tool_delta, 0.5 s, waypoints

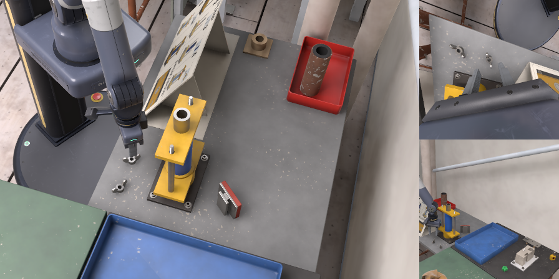R -126 1253 809, 0 100 1, -32 -1 95, 42. Base. Camera 2080, 5 83 55, 100 -6 0

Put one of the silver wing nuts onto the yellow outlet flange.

R499500571501500502500
